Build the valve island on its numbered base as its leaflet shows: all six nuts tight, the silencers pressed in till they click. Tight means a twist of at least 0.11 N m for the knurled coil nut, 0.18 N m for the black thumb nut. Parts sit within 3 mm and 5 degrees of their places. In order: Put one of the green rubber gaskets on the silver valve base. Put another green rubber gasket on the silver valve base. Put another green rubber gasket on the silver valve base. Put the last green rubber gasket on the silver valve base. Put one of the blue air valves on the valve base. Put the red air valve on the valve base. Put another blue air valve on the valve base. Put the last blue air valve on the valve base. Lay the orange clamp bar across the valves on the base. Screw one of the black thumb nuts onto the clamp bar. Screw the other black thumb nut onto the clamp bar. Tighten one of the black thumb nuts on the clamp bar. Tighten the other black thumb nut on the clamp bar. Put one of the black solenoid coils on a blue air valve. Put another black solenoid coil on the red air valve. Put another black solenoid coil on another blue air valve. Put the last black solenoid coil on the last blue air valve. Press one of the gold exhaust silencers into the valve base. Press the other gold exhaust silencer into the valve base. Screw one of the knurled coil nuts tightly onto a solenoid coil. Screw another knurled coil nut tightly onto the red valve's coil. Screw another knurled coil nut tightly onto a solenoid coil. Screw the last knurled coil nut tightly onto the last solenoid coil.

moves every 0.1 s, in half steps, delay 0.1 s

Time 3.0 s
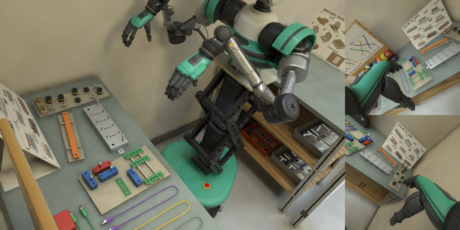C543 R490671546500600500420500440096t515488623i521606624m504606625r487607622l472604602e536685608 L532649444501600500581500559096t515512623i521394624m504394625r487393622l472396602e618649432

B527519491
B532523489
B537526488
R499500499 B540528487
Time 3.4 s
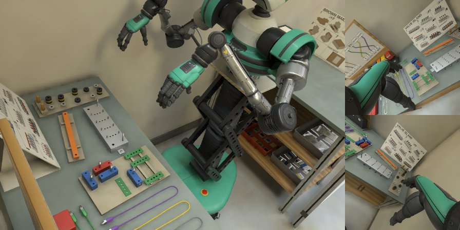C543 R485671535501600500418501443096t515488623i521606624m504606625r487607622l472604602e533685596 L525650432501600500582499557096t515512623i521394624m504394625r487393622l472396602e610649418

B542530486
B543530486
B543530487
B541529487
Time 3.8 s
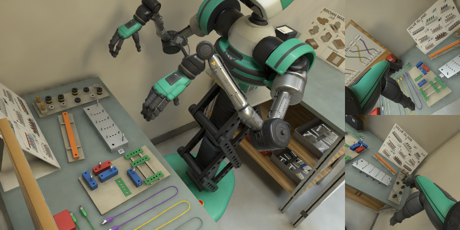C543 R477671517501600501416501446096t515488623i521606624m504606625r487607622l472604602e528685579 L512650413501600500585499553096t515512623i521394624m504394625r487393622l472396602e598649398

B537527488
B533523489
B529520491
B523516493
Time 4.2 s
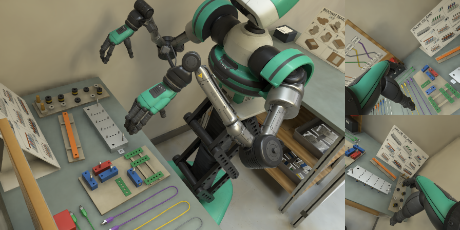C543 R472671507501600501414501448096t515488623i521606624m504606625r487607622l472604602e524685566 L504650402501600501586499551096t515512623i521394624m504394625r487393622l472396602e588649383

B516511495
B508506497
hold
hold
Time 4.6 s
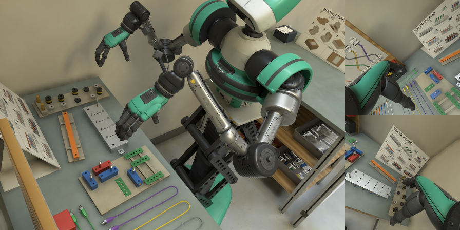C543 R469671504501600501414501449096t515488623i521606624m504606625r487607622l472604602e522685561 L501650398501600501587499550096t515512623i521394624m504394625r487393622l472396602e584649378

hold
hold
hold
hold
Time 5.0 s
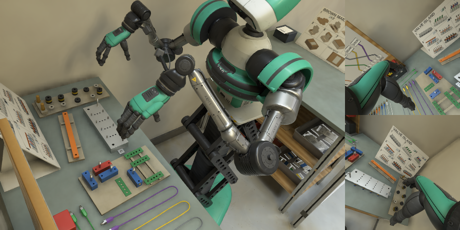C543 R470671504501600501414501449096t515488623i521606624m504606625r487607622l472604602e522685561 L501650398501600500587499550096t515512623i521394624m504394625r487393622l472396602e585649378

R500510500e498508504 L500510500e496518504
R501526501e495520510 L501526501e488542508
R501544501e495536512 L500546503e485566508
R497554500e498546513 L497554500e485572508
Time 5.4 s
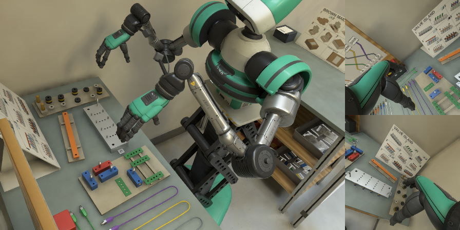C543 R470677504501600501414501449096t515488623i521606624m504606625r487607622l472604602e522689563 L501656399501600500587499550096t515512623i521394624m504394625r487393622l472396602e583657379

R497558500e501548513 L497560497501500499500e487572506
R499554499e497546508 L499552499e488568505
R501546499e494544505 L503546500e487562504
R501542501500500500500e493542504 L503542500e487560504
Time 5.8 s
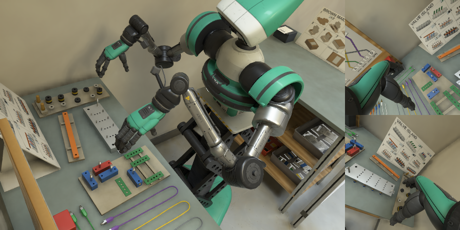C543 R470687504501600501414501449096t515488623i521606624m504606625r487607622l472604602e522698565 L501666398501600501587498550096t515512623i521394624m504394625r487393622l472396602e581671380

R501540501e493540507 L500542500e484558503
R500538500e490538507 L500538500e481556503
R500528500e483534505 L501526501e477550504
Re484518506 L501510501499500501500e480534505
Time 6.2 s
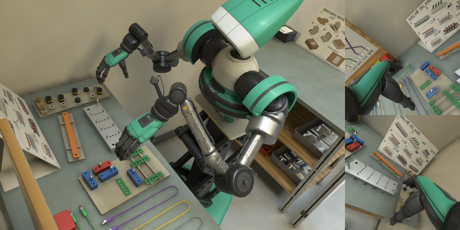C543 R470695504501600501414501449096t515488623i521606624m504606625r487607622l472604602e520706567 L501674398501600501587499550096t515512623i521394624m504394625r487393622l472396602e577683381

L501500501e488514505
hold
hold
R503502500
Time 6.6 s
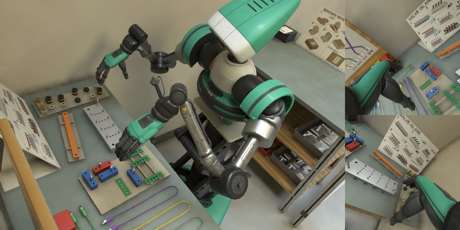C543 R470695504501600501414501449096t515488623i521606624m504606625r487607622l472604602e519707567 L501674399501600500587499550096t515512623i521394624m504394625r487393622l472396602e576684381

hold
hold
Li501500500m501500500r500516501l500505502
Li502500500r500543492l502529507
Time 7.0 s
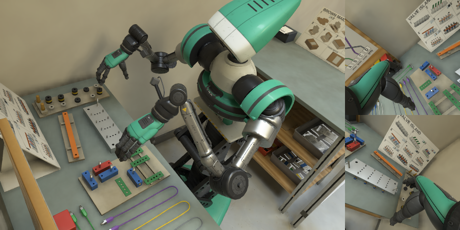C543 R470695504501600501414501449096t515488623i521606624m504606625r487607622l472604602e519707567 L501674399501600500587499550096t515512623i522395624m504394625r487403623l472400604e576684381

Li502500500m502500500r502562465l506558491
Lr503548448l507558463
Ll505533455
Ll501507467
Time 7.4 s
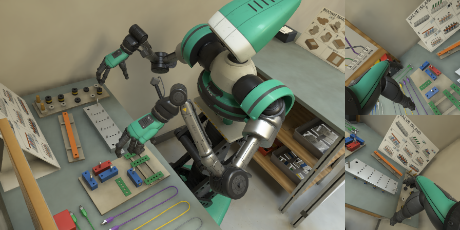C543 R470695504501600501414501449096t515488623i521606624m504606625r487607622l472604602e519707567 L501674399501600500587499550096t515512623i523394624m506394625r490461572l479462568e576684381

Lr500500495l500500489
Lr500499495l500500495
Lr500499496
Ri501500500m501500500r500484501l500495502 Lr500500498
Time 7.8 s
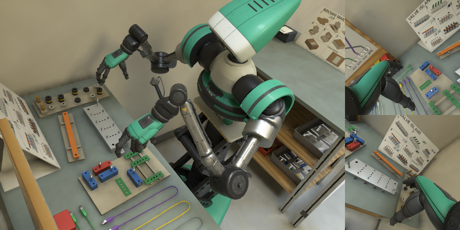C543 R470695504501600501414501449096t515488623i521606624m504606625r487606622l472604602e519707567 L501674399501600500587499550096t515512623i523394624m506394625r490460566l478462560e576684381

Ri502500500r500456492l502471507
Ri502500500m502500500r502438465l506442491
Rr503453448l507442463
Rr502479458l505467455
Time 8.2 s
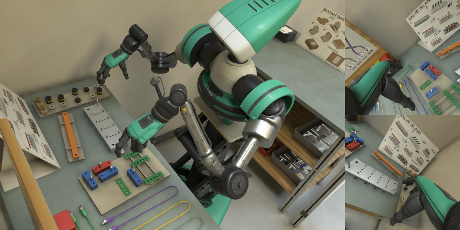C543 R470695504501600501414501449096t515488623i523606624m506606625r489543589l478546594e519707567 L501674399501600500587499550096t515512623i523394624m506394625r490460567l478462560e576684381

hold
Rl500500490
Rt500501500i501495501m500498500r500500496l500501494 Lt500498500i501505501m500502500
R494492505t500507501i501490501m500493500e495488512 L501510510500498500500t500495501i501508501m500505500e504498496
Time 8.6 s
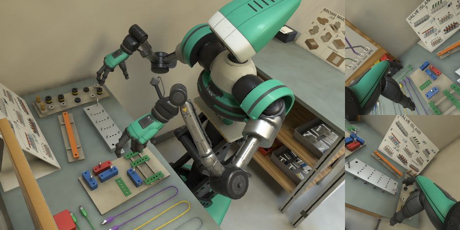C543 R470695504501600501414501449096t515488623i523604625m506606625r490540569l478538563e519707567 L501674399501600500587499550096t515512623i523396625m506394625r490460567l478462560e576684381

R485484513500498500500t500511501i500486501m500488500e490474528 L500524521e512498492
R470470524499496501500t500515501i500488500m500488500e482454543 L498550542500496500500t500494501m500505500e521496487
R458458535499496501500t500513500i500489500m500488500e477440550 L495576563500494500500t500496501i500501500m500501500r500500499e521494484
R448448544500494500500t500512500i500489500m500488500e477424558 L497594578500490500500t500489502i499505501m500505500r500499498l501499498e515494489
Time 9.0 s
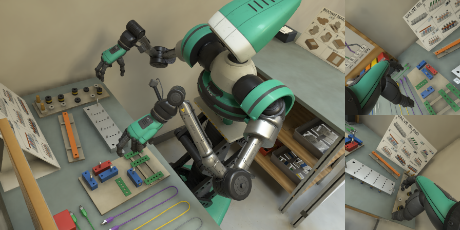C543 R463689510501600501415501447068t515505624i524586626m506590625r490540567l478539559e516698575 L501686408501600500585499553088t515504625i524403625m506400625r490460566l478462560e579684379

R442442549500494500500t500513500i500488500m500488500e480420553 L495600582500490500500t500499500i499500500m500501500r500499500l500499500e501512504
R438438550499494501500t500513500i500488500m500488500e480432534 L497602583501490501500m500502500e489532523
R439440549497494500500t500511500i500489500m500488500 L495604585501492501500r500500501l500500501
R442444546497494500500t500509500i500494500m500489500 L495602582501492501500
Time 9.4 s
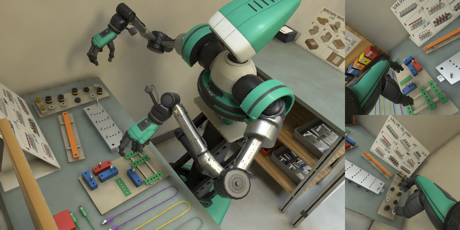C543 R452678519501600500417501444041t515518624i524573626m506576625r490540567l478539559e511684582 L501705423500600500581500558086t515503625i523403625m506402625r490459566l478461560e578689383

R448448544500494500500t500502500i500496500m500495500 L496596576500492500500
R461460535501496501500t500503500m500497500 L498574561500492500500
R473470524501496501500t500501500i500498500r500500499 L500550543
R487484512499498501500t501509499i499495499m500495499r500501498l501500499 L500526521
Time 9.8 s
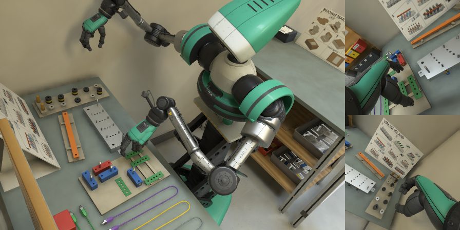C543 R444670526501600500420501441032t515523624i524569626m506570625r490540566l478539559e508676583 L500720436500600500578500562086t515504624i523403625m506402625r490460566l479461560e575696391

Rt500501500i500500499m500499500r500501500l501500500
Ri500501500
R499500499t499497500r500500501
hold
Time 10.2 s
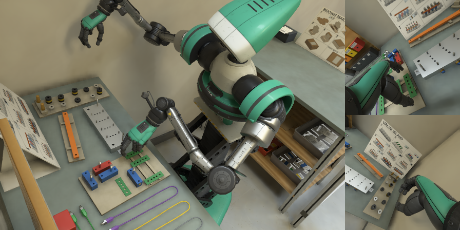C543 R443669526501600500420500441030t515524624i524569625m506569625r490540566l479539559e508676583 L500722437500600500578500562086t515504624i523403625m506402625r490460566l479461560e575697391

L500500500500498500500
hold
hold
L500508500
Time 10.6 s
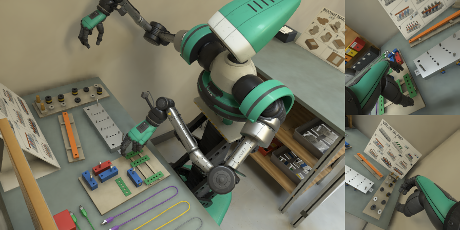C543 R443669527501600500420500441030t515524624i524569625m506569625r490540566l479539559e508676583 L500722437500600500578500563086t515504624i523403625m506402625r490460566l479461560e575697391

L499518499
L499530499
L499534499501500499500e509504498
L501530499
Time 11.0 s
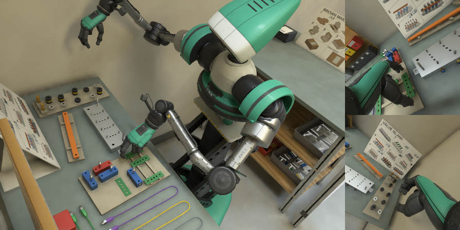C543 R443669527501600500420500441030t515524624i524569625m506569625r490540566l479539559e508676583 L500727437501600500578499563086t515504624i523403625m506402625r490460566l479461560e576698391

L499518499
L500510500
hold
hold
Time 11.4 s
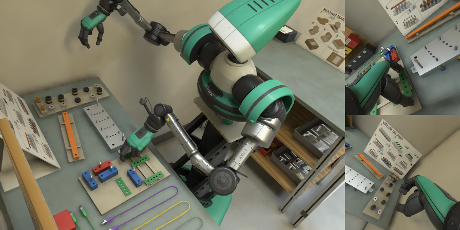C543 R443669527501600500420500441030t515524624i524569625m506569625r490540566l479539559e508676583 L500730436501600501578499563086t515504624i523403625m506402625r490460566l479461560e577699391

hold
Lt500495500i501505500m500505500
hold
Li500505500m500505500
Li500501500m500505500
Lt500501500m500505500
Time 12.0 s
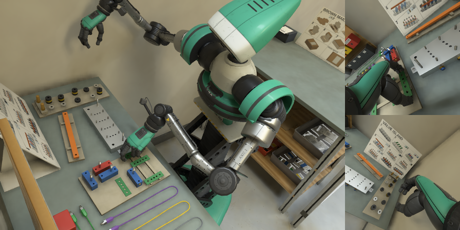C543 R443669526501600500420500441030t515524624i524569625m506569625r490540566l479539559e508676583 L500730436501600501578499563078t515500624i524407625m506407625r490460566l479461560e577699391

Lt500497500i500502500m500501500
Lt500492501i500503500m500501500r500500497l500500498
hold
Li500503501m500503500r500500497l501500497
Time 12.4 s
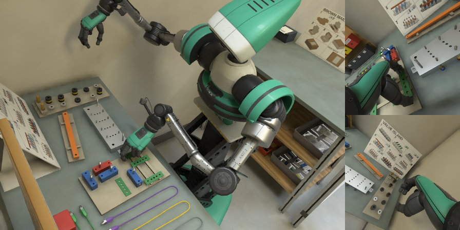C543 R443669526501600500420500441030t515524624i524569625m506569625r490540566l479539559e508676583 L500730436501600501578499563077t515500624i524408625m506408625r490460565l478461559e577699391

L500492500i500504501r500500497
L500480500r500500497l501499498
L500462500r500500497l500500498
L500444500
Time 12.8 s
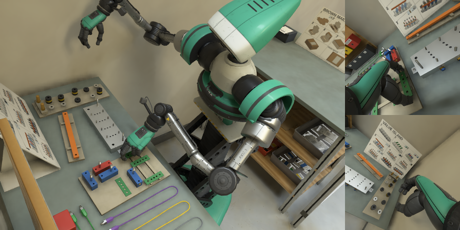C543 R443669526501600500420500441030t515524624i524569625m506569625r490540566l479539559e508676583 L500726436501600501578499563077t515499625i524408626m506408625r490460561l479460555e576698391

L491436508r500499498l500499498
L473440521
L445452541500502500500e434472537
L417464563500506500500e415448546
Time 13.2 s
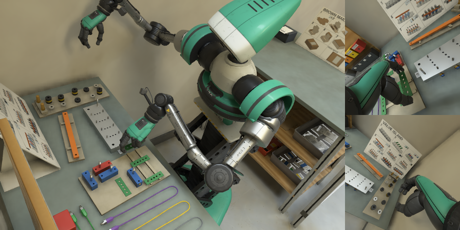C543 R443669526501600500420500441030t515524624i524569625m506569625r490540566l479539559e508676583 L496715439501600501578499563077t515499625i524408626m506408625r490459559l479459554e567694395

L405480571500506500500e412428546
L411494566500506500500e428440551
L435516547e456474544
L467542527
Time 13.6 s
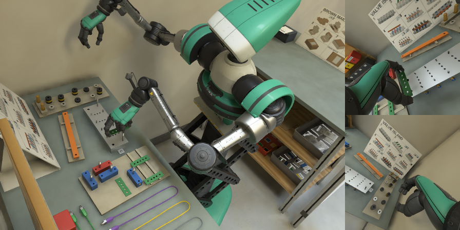C543 R443669527501600500420500441030t515524624i524569625m506569625r490540566l479539559e508676583 L479712453502600500580498560077t515499625i524408626m506408625r490459559l479459553e553683406

L490554507
L500548500
L501530499
hold
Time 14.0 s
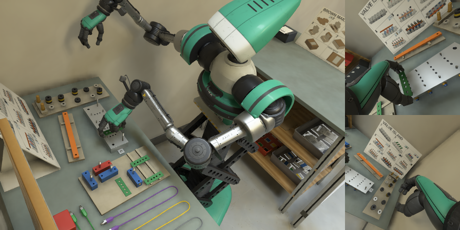C543 R443669526501600500420500441030t515524624i524569625m506569625r490540566l479539559e508676583 L476722455501600501580499560077t515499625i524408626m506408625r490459559l479459553e554687407

R501500501
hold
hold
hold
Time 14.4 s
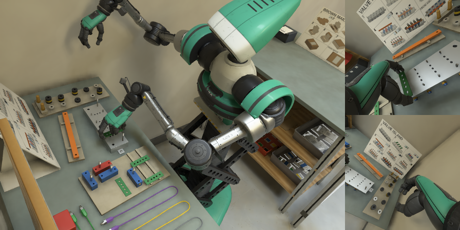C543 R443669527501600500420500441030t515524624i524569625m506569625r490540566l479539559e508676583 L476722455501600501580499560077t515499625i524408626m506408625r490459559l479459553e554687407

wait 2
L500500500499500501500
L499504499
L499508499
L501514499
L501516499
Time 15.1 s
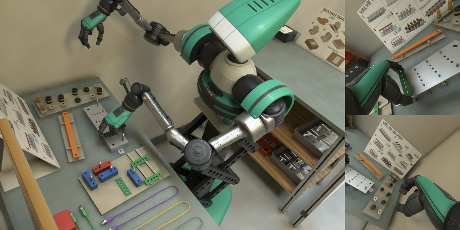C543 R443669527501600500420500441030t515524624i524569625m506569625r490540566l479539559e508676583 L476724455500600500580500560077t515499625i524408626m506408625r490459559l479459553e554687407

L500518500
L500514500
L500510500
L500506500
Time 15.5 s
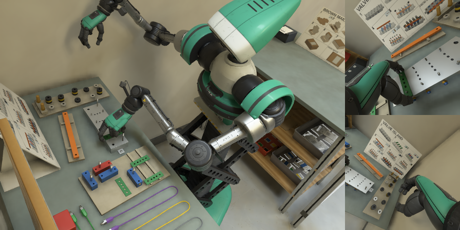C543 R443669527501600500420500441030t515524624i524569625m506569625r490540566l479539559e508676583 L476727455500600500580500560077t515500625i524408626m506408625r490459559l479459553e555689407

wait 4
L500500500t501497500i499502500m500501500
Lt501500500i500500501m500500501
L500498500t500501500i500499500m500499500
Lt500501500i500498500m500498500
Lt500502500i500498499m500497499
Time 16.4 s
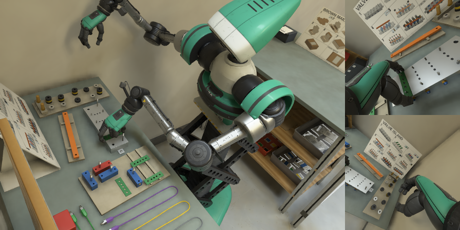C543 R443669527501600500420500441030t515524624i524569625m506569625r490540566l479539559e508676583 L476727455500600500580500560080t515502624i524407626m506406626r490459559l479459553e555689408

Lt500502500i500497500m500497500
L500498500m500496500r500500501l500500501
L500486500i500498500r500500502
L504472496i500498500l500500503
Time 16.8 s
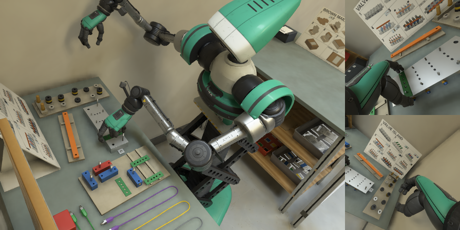C543 R443669527501600500420500441030t515524624i524569625m506569625r490540566l479539559e508676583 L476726455500600500580500560085t515503624i524404626m506403625r491459560l479459554e555688408

L521464484t500501500r500500502l500500503e506486476
L542466465r499500502l500500502
L570480440500498500500l500500502
L592498420499496499500r500500502
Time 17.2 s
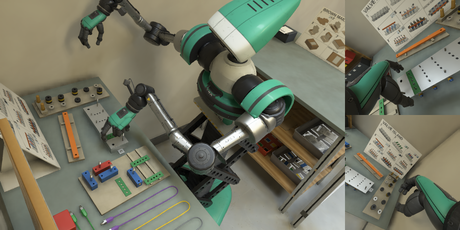C543 R443669527501600499420500441030t515524624i524569625m506569625r490540566l479539559e508676583 L484720448500600500580500560088t515504624i524402626m506402625r490459562l478459557e559687399

L605506411499494499500r500500502e593510412
L604508412r500500502l500501501e601502418
L585506430500496497500r500500502e588498437
L562504450e566498457
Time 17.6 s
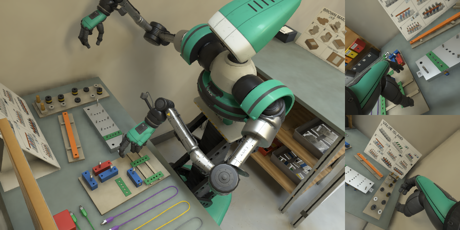C543 R443669526501600500420500441030t515524624i524569625m506569625r490540566l479539559e508676583 L504721430500600500578500563088t515504624i524402626m506402625r490459565l478460559e578689383

L533502473r500501501l501501501e535498476
hold
hold
L500500500500500500500
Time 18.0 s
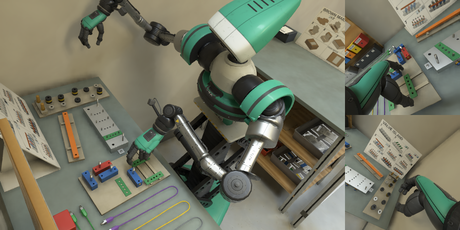C543 R443669527501600500420500441030t515524624i524569625m506569625r490540566l479539559e508676583 L507722427501600500578500563088t515504624i524402626m506402625r490460566l479461560e582688380

hold
hold
hold
hold
L500510500
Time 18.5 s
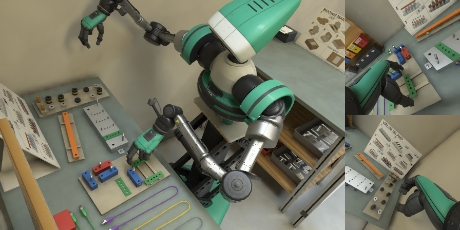C543 R443669527501600500420500441030t515524624i524569625m506569625r490540566l479539559e508676583 L507722427500600500578500563088t515504624i524402626m506402625r490460566l479461560e582688380

L501520501
L503530500500498500500
L501534499
L500530500
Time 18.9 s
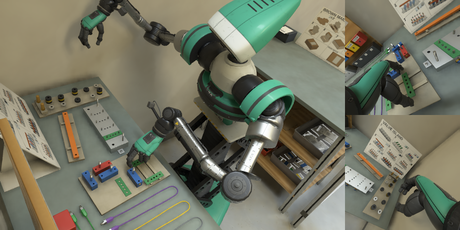C543 R443669527501600500420500441030t515524624i524569625m506569625r490540566l479539559e508676583 L507728427501600500577500564088t515504624i524402626m506402625r490460566l479461560e584690380

L500520500
L500510500
hold
hold
